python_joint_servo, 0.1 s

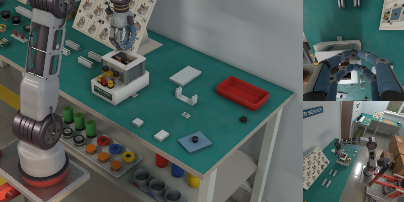R joints -10 13 96 -4 72 14, 813 73 153, 0 -7 -100, 100 -5 0, 17, tips 19 -16 146, 18 17 146, -18 5 142, -18 -5 142. Torso joints 156. Base. Camera -389 -1053 1100, 62 51 -59, 64 -76 2
arm.servo_j([-0.179, 0.234, 1.671, -0.069, 1.250, 0.249])
arm.gripper.move(0.017)
arm.move_thumb(0.019, -0.016, 0.146)
arm.move_index(0.018, 0.017, 0.146)
arm.move_middle(-0.018, 0.005, 0.142)
arm.move_ring(-0.018, -0.005, 0.142)
torso.move(0.156)
base.move(0.000, 0.000, 0.000)

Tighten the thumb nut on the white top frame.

arm.servo_j([-0.175, 0.234, 1.670, -0.066, 1.262, 0.427])
arm.gripper.move(0.002)
arm.move_thumb(0.019, 0.011, 0.132)
arm.move_index(0.020, -0.019, 0.126)
arm.move_middle(-0.018, -0.019, 0.127)
arm.move_ring(-0.018, 0.020, 0.126)
base.move(0.000, 0.000, -0.001)
